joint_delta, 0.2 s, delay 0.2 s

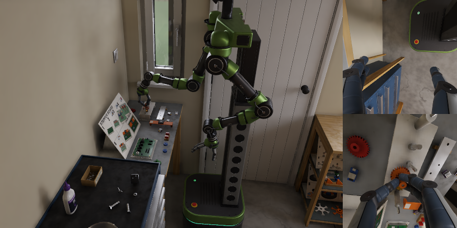R joints 11 13 86 20 -70 152, 574 -279 895, -13 5 -99, -95 -29 11, 0, tips 0 -9 144, 12 6 145, -12 11 146. L joints -8 -54 120 4 -83 0, 114 201 813, 38 -11 -92, -92 9 -39, 126, tips 0 75 145, 12 -74 147, -12 -74 147. Torso joints 728. Base. Camera 201 1791 2083, 7 -85 -52, -100 -8 0

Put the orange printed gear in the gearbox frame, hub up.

R504504483518500461499t500507497i500500501m500489495 L491500500503501509500 B500500500
